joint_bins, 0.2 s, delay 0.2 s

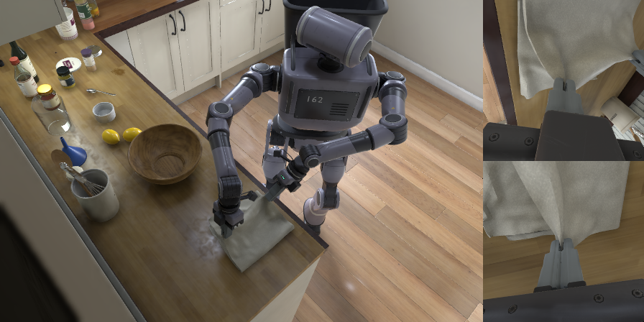R joints 98 31 -103 47 -84 78 -119, 637 -333 84, 19 -4 -98, 69 72 11, 4. L joints 101 -8 -106 69 -83 41 -60, 489 -192 93, 28 -55 -79, 55 -58 60, 3. Torso joints 387. Camera 1218 -272 1193, -62 -2 -78, -7 100 2

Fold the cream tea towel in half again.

127 136 127 135 130 132 131 0 125 125 126 129 125 123 129 12 128
